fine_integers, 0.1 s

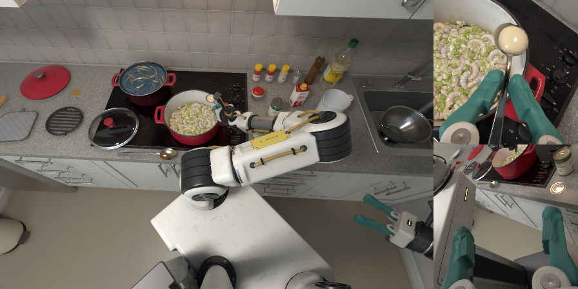R 321 -142 1252, -11 94 -32, 95 0 -32, 72. L 339 435 1098, 20 81 -54, 97 -25 -1, 5. Camera -15 47 1766, 31 35 -89, 74 -67 0
32083,-14188,125199,-15416,-12200,-7436,7200,33898,43543,109800,-18514,-14219,-9960,512

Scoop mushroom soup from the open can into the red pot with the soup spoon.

32079,-14188,125186,-15414,-12208,-7429,7200,31805,48372,110102,-17232,-14939,-9734,13
